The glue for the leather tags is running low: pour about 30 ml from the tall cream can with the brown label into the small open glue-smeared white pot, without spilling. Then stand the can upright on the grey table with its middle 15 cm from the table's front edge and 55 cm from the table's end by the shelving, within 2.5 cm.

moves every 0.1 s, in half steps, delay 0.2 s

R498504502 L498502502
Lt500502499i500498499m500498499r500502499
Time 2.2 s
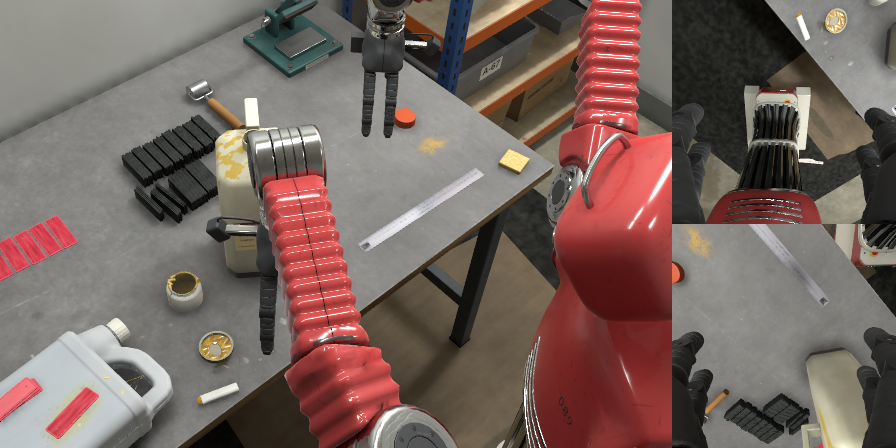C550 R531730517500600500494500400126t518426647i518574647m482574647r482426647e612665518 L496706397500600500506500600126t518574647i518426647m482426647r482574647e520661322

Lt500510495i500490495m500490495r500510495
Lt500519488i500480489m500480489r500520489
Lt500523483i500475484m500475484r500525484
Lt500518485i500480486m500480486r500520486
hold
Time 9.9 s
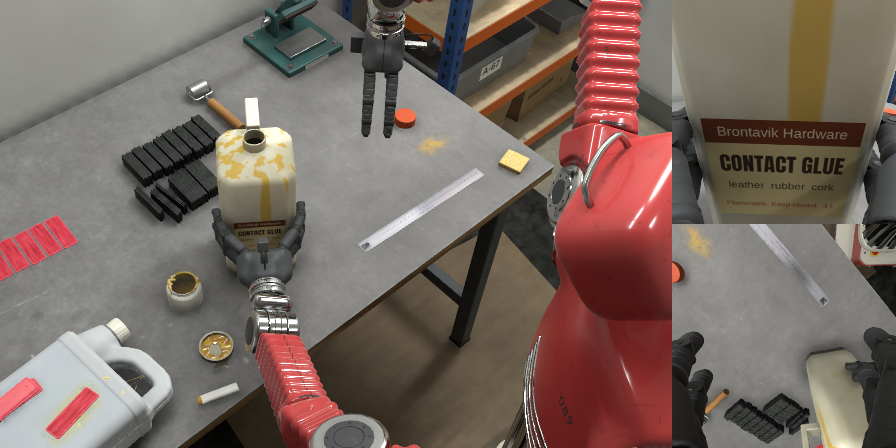C550 R531730517500600500494500400126t518426647i518574647m482574647r482426647e612665518 L480768481486500599599500514126t518573646i518428646m482426646r482572646e517735355

Lt500495500i500501500m500505500r500499500
Lt500495500m500502500
Lt500493503i500515504m500512504r500486504
Lt500482505i500534505m500530506r500467505
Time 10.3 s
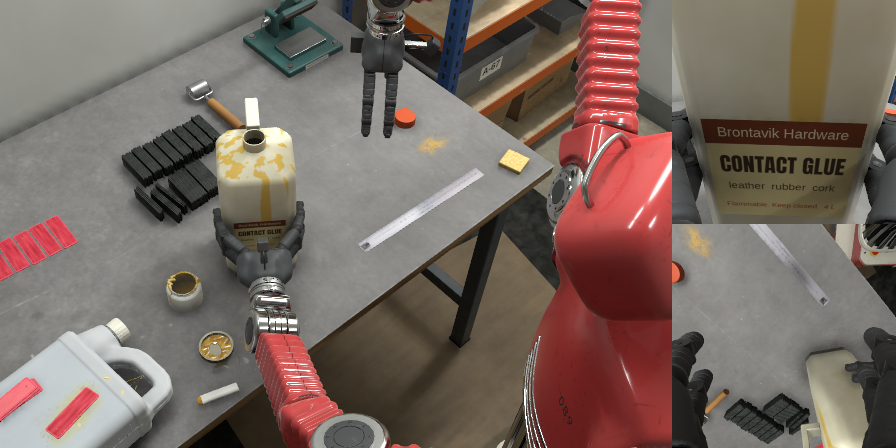C550 R531730517500600500494500400126t518426647i518574647m482574647r482426647e612665518 L480768481486500599599500514125t518570646i518429646m482430646r482571646e517734355

Lt500471505i500550502m500547503r500452502
Lt500469504i500549501m500547502r500451501
hold
hold
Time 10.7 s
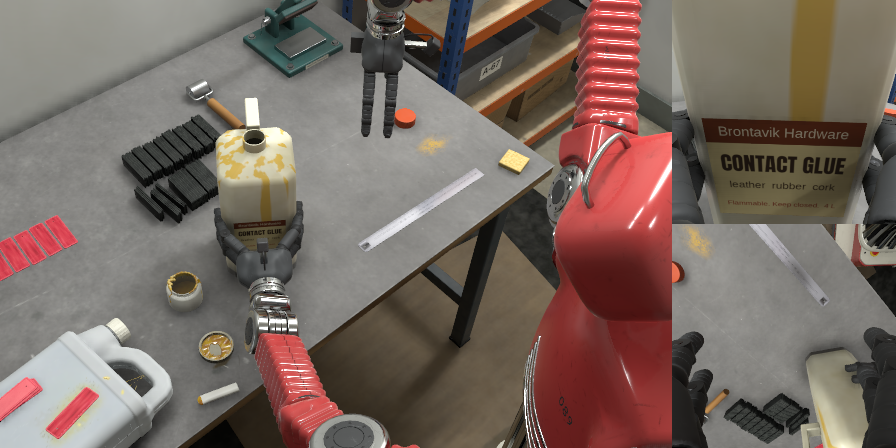C550 R531730517500600500494500400126t518426647i518574647m482574647r482426647e612665518 L480768481486500599599500514121t518569647i518432647m482432647r482568647e517734355

hold
hold
hold
hold
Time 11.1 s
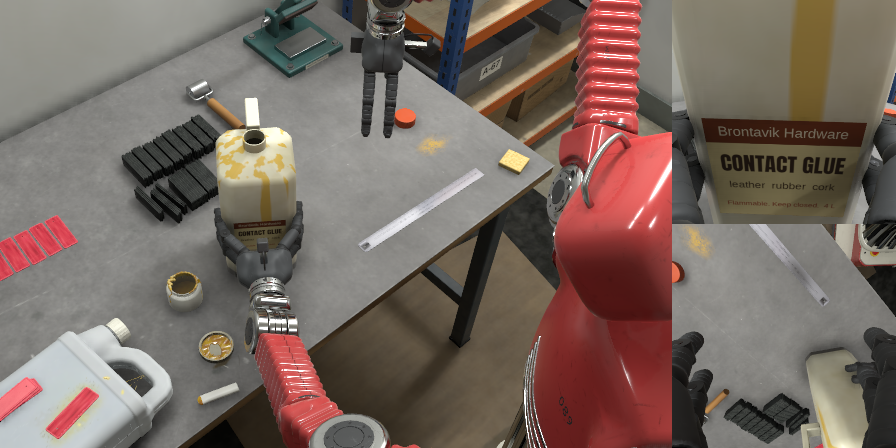C550 R531730517500600500494500400126t518426647i518574647m482574647r482426647e612665518 L480768481486500599599500514121t518568648i518432647m482432647r482568647e517734355

hold
hold
hold
hold
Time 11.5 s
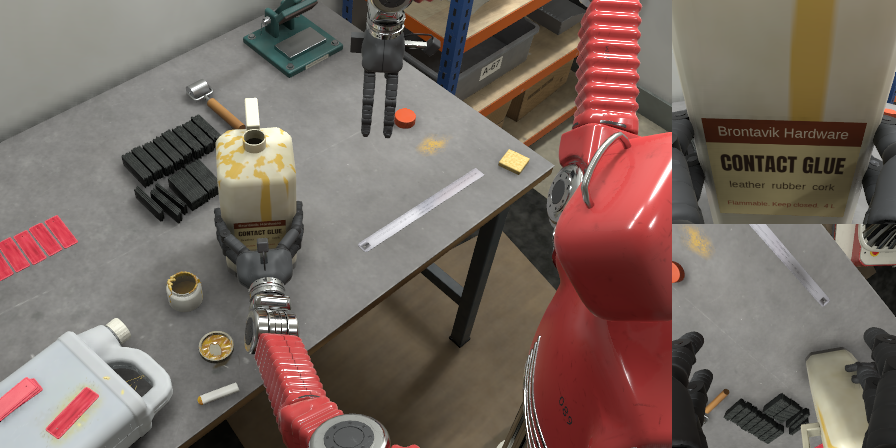C550 R531730517500600500494500400126t518426647i518574647m482574647r482426647e612665518 L480768481486500599599500514121t518568648i518432647m482432647r482568647e517735355

hold
hold
L496498504
L496484504
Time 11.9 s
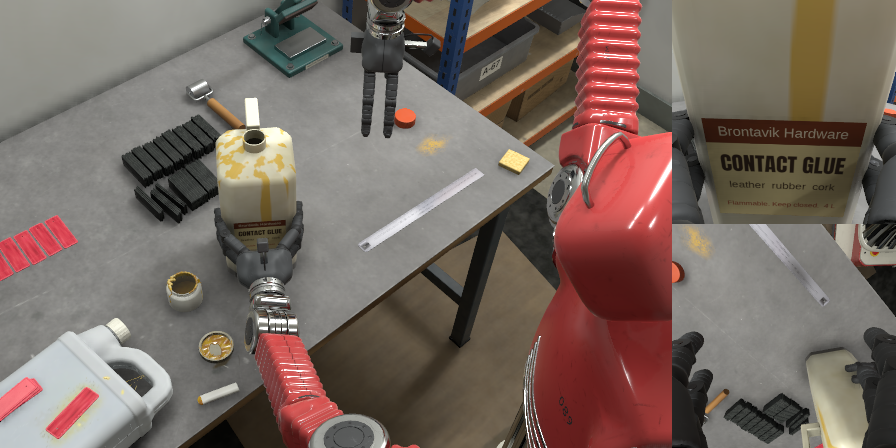C550 R531730517500600500494500400126t518426647i518574647m482574647r482426647e612665518 L480768481486500599599500514121t518568648i518432647m482432647r482568647e517735355

L498466502
R500502502 L498456502
L498464502
L496480502502500500500
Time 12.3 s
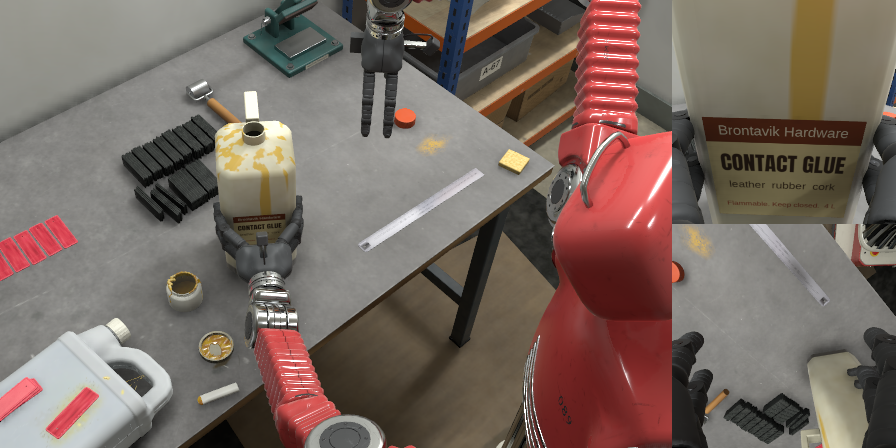C550 R531730517500600500494500400126t518426647i518574647m482574647r482426647e612665518 L480762481486501599599500514121t518569648i518432647m482432647r482568647e515731353

L498496502
hold
hold
R491500507500494502500 L500490496
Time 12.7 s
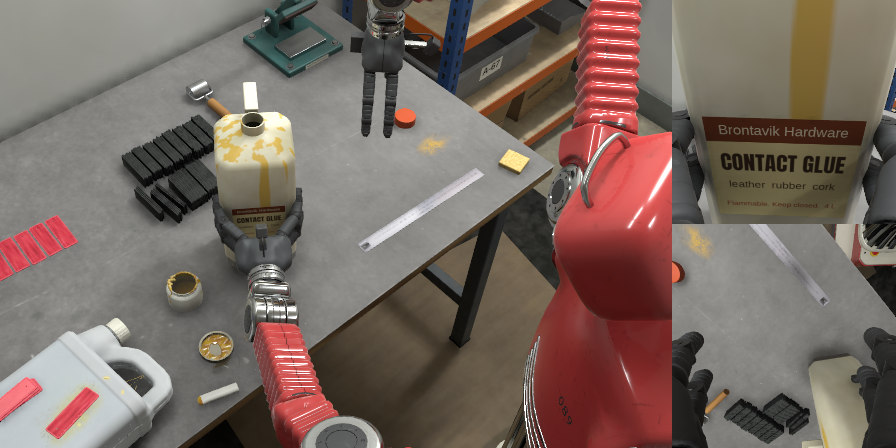C550 R531730517500600500494500400126t518426647i518574647m482574647r482426647e612665518 L480760481486500599599500514121t518569648i518432647m482432647r482568647e514730352

R479494510500486504500 L501478488502502498500
R463490513503478506500 L502468476501504494500e478468456
R455488516505472508500 L503468470503506486500e476462454
R449486517507468507500 L503478470502506478500e480464454
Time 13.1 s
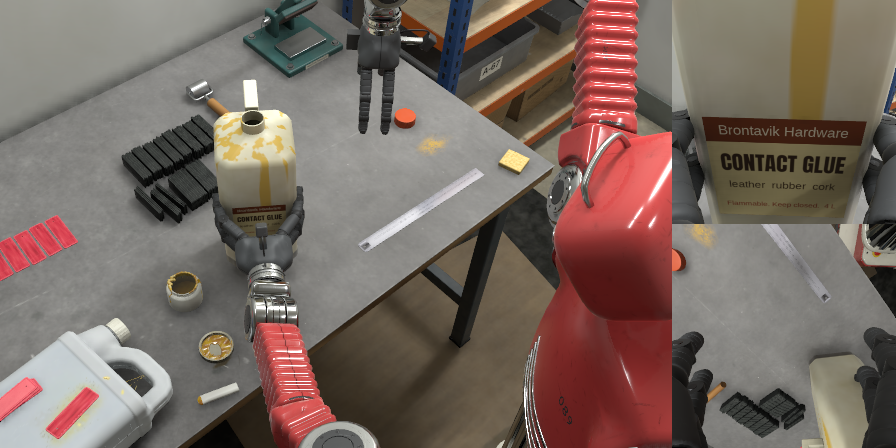C550 R528729518498600501501501400126t518426647i518574647m482574647r482426647e611665519 L481756479487500599599499513121t518569648i518432647m482432647r482568647e513729350

R447484515507466509500 L503492472501506470500e484472461
R445484513507466509500 L504498474503506466500e489472467
R445486511507466509500 L504502474503504464500e489474471
R442488507507466507500 L504504476503504464500e491474471
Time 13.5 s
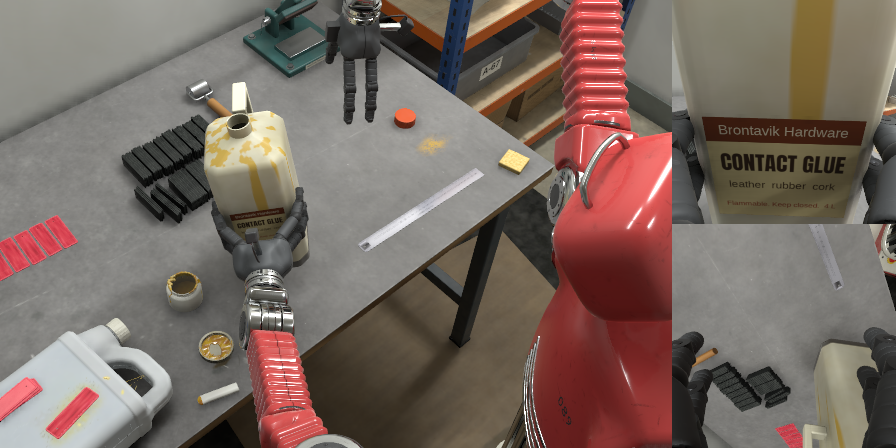C550 R517725521492600504525506403126t518426647i518574647m482574647r482426647e604667520 L482752472491502600598481509121t518569648i518432647m482432647r482568647e509722342

R440490505507466507500 L504504476503506464500e492476473
R440490503509464509500 L504502474503506464500
R442492503509464509500 L504504476503506464500t500471503m500548502
R440492501509464509500 L504502474503506464500
